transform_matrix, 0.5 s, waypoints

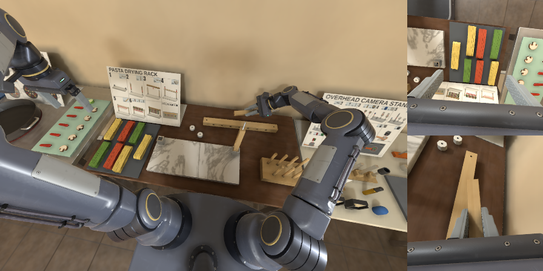R 648 -141 112, 9 71 -70, 92 20 33, 21. L 329 500 374, 0 0 -100, 0 100 0, 110. Base. Camera 43 11 731, 55 9 -83, 16 -99 0
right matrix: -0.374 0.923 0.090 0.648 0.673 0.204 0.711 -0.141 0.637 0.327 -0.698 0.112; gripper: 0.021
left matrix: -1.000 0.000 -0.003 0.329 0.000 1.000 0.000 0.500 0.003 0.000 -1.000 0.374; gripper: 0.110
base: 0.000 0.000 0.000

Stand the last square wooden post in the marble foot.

right matrix: -0.825 0.561 0.071 0.594 0.437 0.552 0.710 -0.036 0.359 0.616 -0.701 0.163; gripper: 0.011
left matrix: -1.000 0.000 -0.002 0.329 0.000 1.000 0.000 0.501 0.002 0.000 -1.000 0.374
